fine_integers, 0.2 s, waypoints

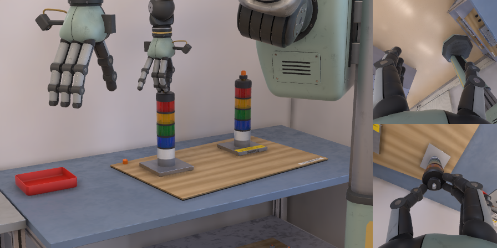R 559 -304 270, -1 0 -100, 2 100 0, 31, tips 0 -25 145, 23 24 146, 0 23 146, -23 102 130. L 338 446 405, 0 0 -100, 0 -100 0, 126, tips 0 76 145, 23 -74 147, 0 -74 147, -23 -74 147. Base. Camera -246 1357 608, 39 -89 -24, -92 -40 0
55948,-30383,26988,-240,-31354,13,3082,0,-2540,14494,2303,2380,14626,0,2312,14633,-2303,10168,12953,33834,44642,40534,31403,4,-34,12610,0,7573,14486,2303,-7409,14653,0,-7409,14653,-2303,-7409,14653,0,0,0

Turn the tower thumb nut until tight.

55835,-30051,27022,7484,-30441,41,3070,0,-2471,14446,2303,2419,14672,0,2341,14622,-2303,10201,12918,33818,44647,40531,31407,4,-17,12610,0,7573,14486,2303,-7409,14653,0,-7410,14652,-2303,-7410,14652,-10,0,2
